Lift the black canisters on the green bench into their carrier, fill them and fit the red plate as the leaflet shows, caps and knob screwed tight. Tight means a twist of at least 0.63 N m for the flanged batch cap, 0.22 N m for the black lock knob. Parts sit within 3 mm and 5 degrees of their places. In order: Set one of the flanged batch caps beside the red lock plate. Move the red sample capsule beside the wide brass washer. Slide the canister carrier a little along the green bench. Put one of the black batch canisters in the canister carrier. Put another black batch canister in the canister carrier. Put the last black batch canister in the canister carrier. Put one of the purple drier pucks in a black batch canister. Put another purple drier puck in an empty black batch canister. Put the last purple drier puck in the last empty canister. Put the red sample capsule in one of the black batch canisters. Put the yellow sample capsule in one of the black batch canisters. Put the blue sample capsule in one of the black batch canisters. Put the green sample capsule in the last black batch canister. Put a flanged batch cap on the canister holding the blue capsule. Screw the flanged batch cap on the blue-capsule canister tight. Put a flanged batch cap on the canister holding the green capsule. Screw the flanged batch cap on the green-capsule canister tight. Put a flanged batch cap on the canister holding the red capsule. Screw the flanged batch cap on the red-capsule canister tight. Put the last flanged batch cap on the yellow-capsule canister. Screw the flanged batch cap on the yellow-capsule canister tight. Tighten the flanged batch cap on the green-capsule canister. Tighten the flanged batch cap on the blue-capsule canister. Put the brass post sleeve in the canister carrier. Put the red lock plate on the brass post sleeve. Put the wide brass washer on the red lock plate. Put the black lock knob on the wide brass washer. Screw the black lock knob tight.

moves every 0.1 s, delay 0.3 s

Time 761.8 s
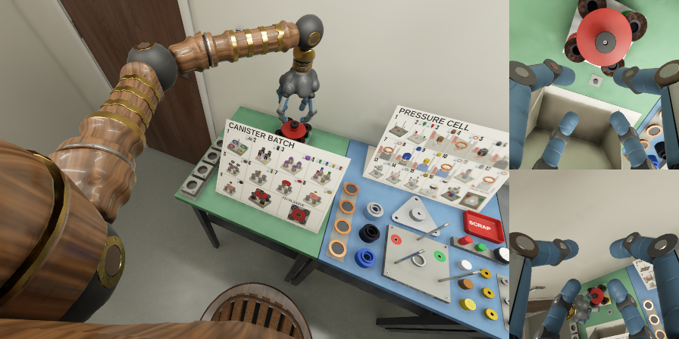C555 R614489380524564573499575434060t500460679i539500678m500540679r461500679e648507265 L536640413501600501575499566070t500545679i545500678m500455679r455500678e438572373

hold
hold
hold
hold
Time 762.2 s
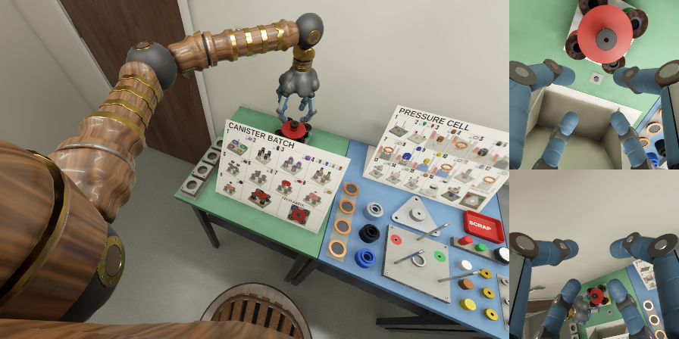C555 R614489380524564573498575434060t500460679i539500678m500540679r461500679e647507264 L536640413500600500575500566070t500545679i545500678m500455679r455500678e438572373

hold
hold
hold
hold
hold
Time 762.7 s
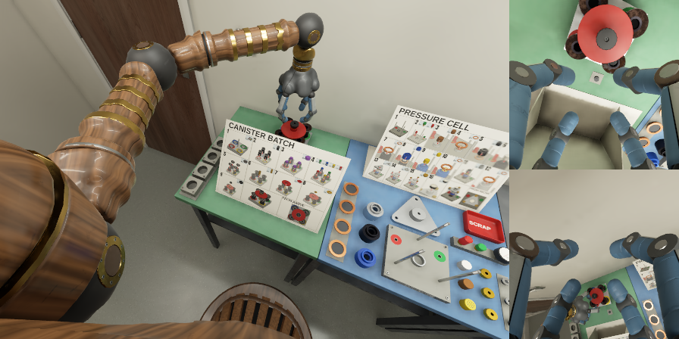C555 R614489380524564573498575434060t500460679i539500678m500540679r461500679e647507264 L536640413500600500575500566070t500545679i545500678m500455679r455500678e438572373

hold
hold
hold
hold
